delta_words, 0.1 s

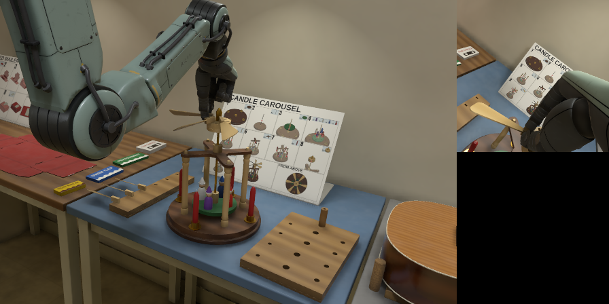R -36 228 929, -8 99 10, 33 -7 94, 0, tips 21 45 149, 22 67 150, 8 54 75, -13 51 67. Base. Camera 527, 2 34 94, 100 -7 0

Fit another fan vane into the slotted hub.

R left 1 near 7 ccw 13 open 1t503515495i502484494m500500500r500500500 B500500500
